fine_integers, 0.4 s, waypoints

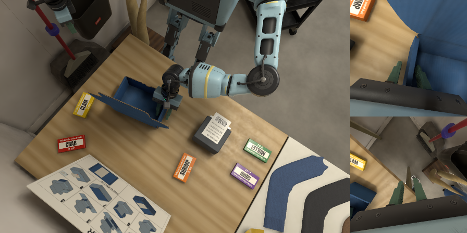R 397 -359 983, 0 0 -100, -59 -81 0, 26. L 501 119 832, 50 4 -86, 9 -100 0, 36. Base. Camera 742 265 1766, -27 -10 -96, -48 88 4
39747,-35920,98337,-29847,9799,-30,2598,50135,11925,83223,-30087,-1372,-8120,3599,0,0,0

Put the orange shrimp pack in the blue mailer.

39737,-35925,98275,-29849,9798,-16,2598,48460,13113,93415,-31274,-1397,-1923,3599,12,-15,-3
